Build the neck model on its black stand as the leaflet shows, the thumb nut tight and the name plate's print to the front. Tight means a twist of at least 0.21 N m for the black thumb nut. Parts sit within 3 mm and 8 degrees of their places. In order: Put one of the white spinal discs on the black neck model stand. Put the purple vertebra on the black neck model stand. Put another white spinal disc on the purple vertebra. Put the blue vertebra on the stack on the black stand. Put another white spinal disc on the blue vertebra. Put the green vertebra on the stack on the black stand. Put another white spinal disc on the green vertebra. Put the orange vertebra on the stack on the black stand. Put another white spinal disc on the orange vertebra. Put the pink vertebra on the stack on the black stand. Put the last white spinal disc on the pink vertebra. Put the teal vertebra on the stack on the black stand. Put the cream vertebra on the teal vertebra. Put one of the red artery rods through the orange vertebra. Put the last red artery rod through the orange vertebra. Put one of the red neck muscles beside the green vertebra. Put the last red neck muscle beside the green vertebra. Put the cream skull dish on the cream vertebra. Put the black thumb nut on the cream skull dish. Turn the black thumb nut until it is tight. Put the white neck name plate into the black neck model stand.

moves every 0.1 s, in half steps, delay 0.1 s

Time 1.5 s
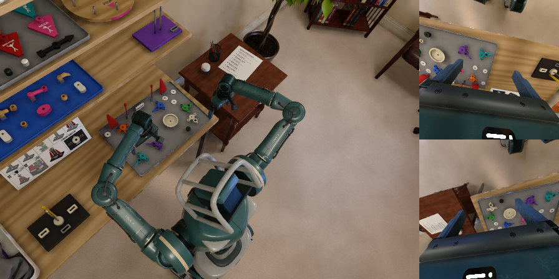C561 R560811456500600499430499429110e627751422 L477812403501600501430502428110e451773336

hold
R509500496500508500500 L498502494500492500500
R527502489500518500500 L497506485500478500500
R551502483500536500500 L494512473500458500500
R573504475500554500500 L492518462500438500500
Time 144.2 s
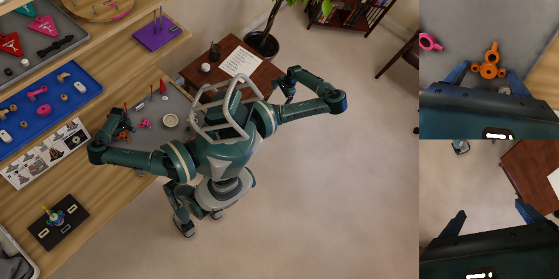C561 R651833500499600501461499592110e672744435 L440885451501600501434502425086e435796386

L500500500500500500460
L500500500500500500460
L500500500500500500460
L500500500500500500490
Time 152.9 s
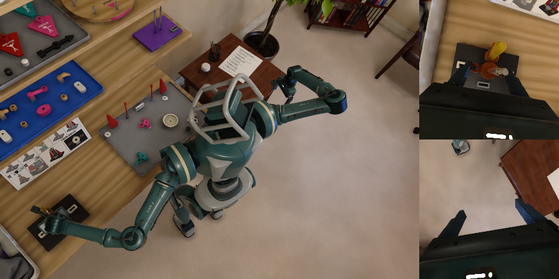C561 R651834500499600501461499592110e672744435 L384858336462587532567502574075e478804304

hold
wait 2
L500502500500500500514
L500502500500500500512
hold
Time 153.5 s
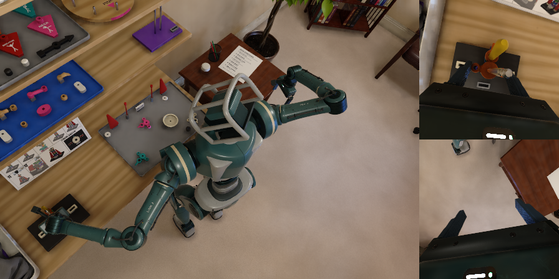C561 R651833500499600501461499592110e672744435 L384859336462587532567502574082e478804304

hold
L508492493
L523482481
L548472486499500498500
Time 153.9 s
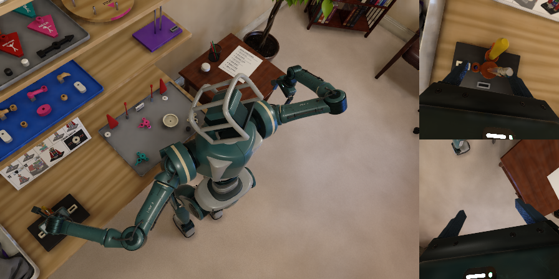C561 R651833500499600501461499592110e672744435 L384858335462587532567502574087e478804304

L573464513496500495500e555482475
L588464546493500492500e554478478
L588470576492500490500e540474483
L581478596495500491497e520478490
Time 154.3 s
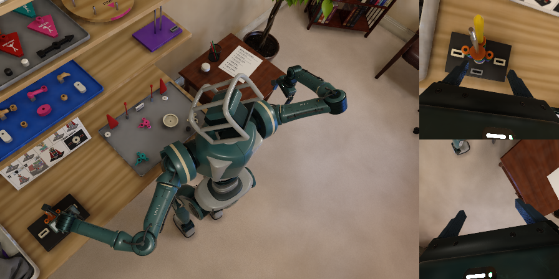C561 R651833500499600501461499592110e672744435 L401850339465589529567502574087e491799298

L568486607495498493500e497486499
L559492617e478488504
L551496624501498497497e457490512
L545496624501496497500e441496518
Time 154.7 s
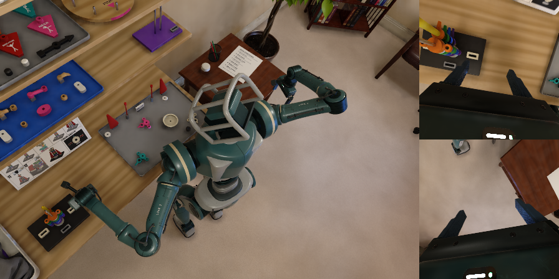C561 R651834500499600501461499592110e672744435 L415848363468591525566502575081e488796298

L542498623502496499497e427496527
L542498623e416496538
L543498625500498500497e400490553
L543498625499496498500
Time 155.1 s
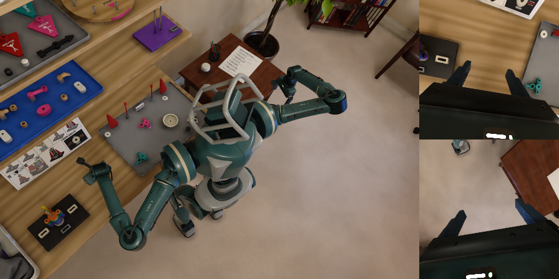C561 R651833500499600501461499592110e672744435 L424847389468591525564502576075e469795307

L544502622502496499497
L548504621502496499500
L549506618500496500497
L551506618500496500500
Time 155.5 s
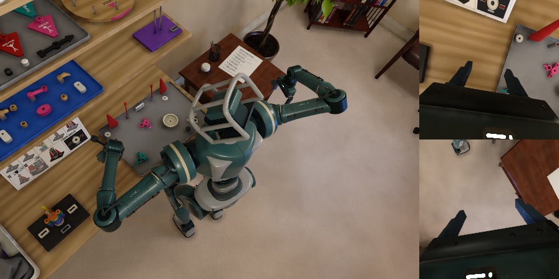C561 R651833500499600501461499592110e673744435 L432848412467591524563502578072e451789322

L553510619502496499497
L555510618502496499500
L557512617502496499497e466470666
L559514617
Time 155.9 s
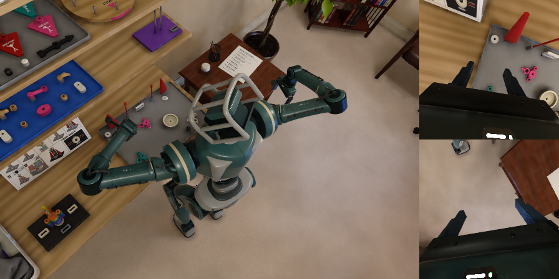C561 R651833500499600501461499592110e672744435 L445850440466591523560502580063e433780363

L560516614500498500497
L564520613499498498500
L565522610502496499497e531508638
L565524610502496499500e543512631
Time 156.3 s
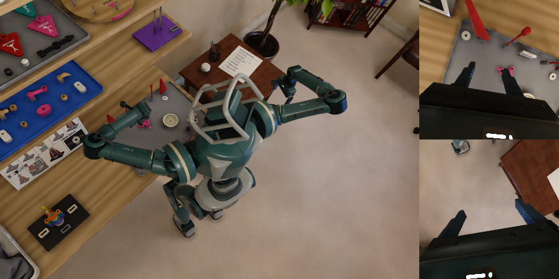C561 R651833500499600501461499592110e672744435 L458854465466592522558502582057e436780396

L567526609500498500497e552522621
L568528607500498500500e561524612
L570528606502498499497
L570530606502498499500
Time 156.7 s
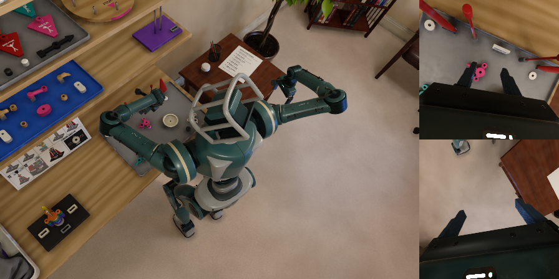C561 R651834500499600501461499592110e672744435 L472860488466592521555502583051e450785421

L571528608502496499497
L569532604
L566536601501498502497
L553542583501498502500
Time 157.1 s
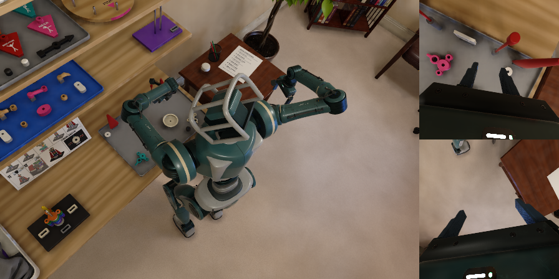C561 R651833500499600501461499592110e672744435 L488867510465592520553502585045e472794439

L532542552503500501497
L514534525
L501518508502500499500
hold
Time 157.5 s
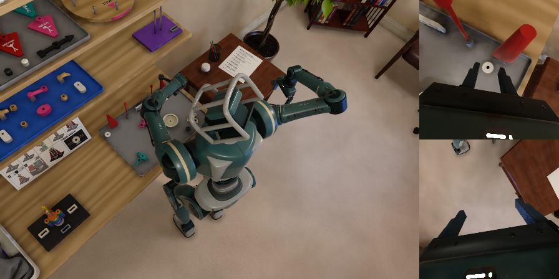C561 R651833500499600501461499592110e672744435 L495874520465591520552502585042e483800443

hold
hold
hold
hold
L498518501
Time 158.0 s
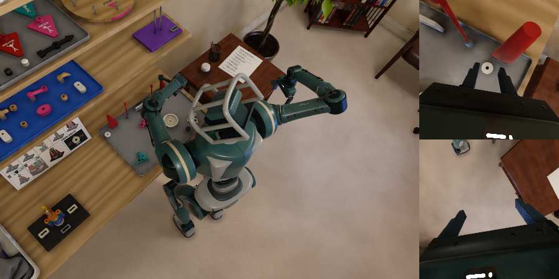C561 R651833500499600501461499592110e672744435 L494874520465592520552501585042e482800443

L497536499
L499542498
L500536500
L501522502
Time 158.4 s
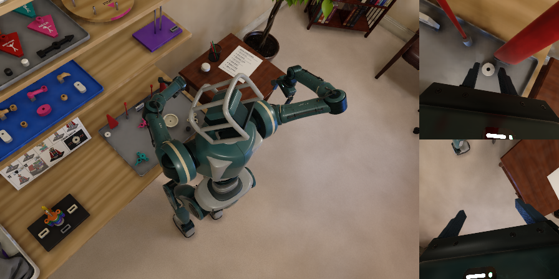C561 R651833500499600501461499592110e672744435 L494881520465592520552501585042e485804442

hold
hold
hold
L500500500500500500460
L500500500500500500460
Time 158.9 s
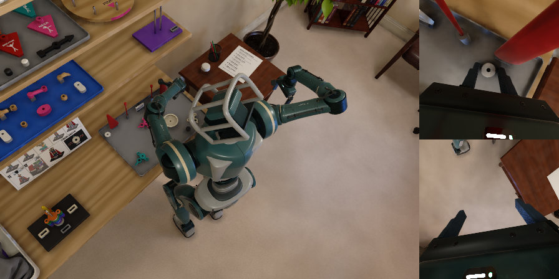C561 R651833500499600501461499592110e672744435 L494883520465592520552501585042e485805442

L500500500500500500461
hold
hold
hold
L499488498
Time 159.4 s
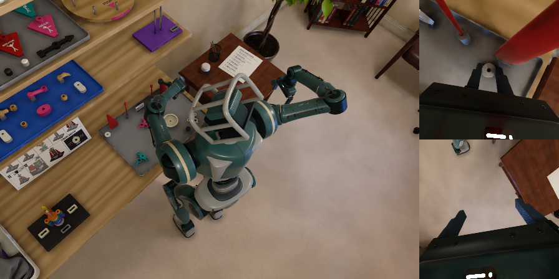C561 R651833500499600501461499592110e672744435 L494883520465592520552501585031e485805442

L499466496
L489446481
L474430454500502500500
L457434426e402436460
